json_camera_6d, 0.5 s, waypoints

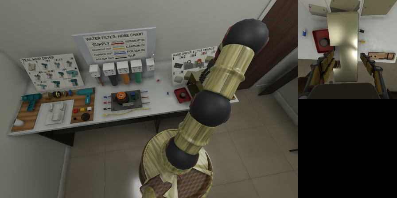R 447 -153 982, -1 52 86, 97 -20 13, 80. Head -32 59. Camera 991, 0 -51 -86
{"arm": {"position": [0.447, -0.153, 0.982], "rotation": [-0.238, -0.833, 0.498, 0.971, -0.199, 0.132], "gripper": 0.080}, "head": [-0.551, 1.028]}

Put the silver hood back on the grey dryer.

{"arm": {"position": [0.455, -0.155, 0.983], "rotation": [-0.239, -0.833, 0.499, 0.971, -0.204, 0.124], "gripper": 0.080}, "head": [-0.551, 1.028]}
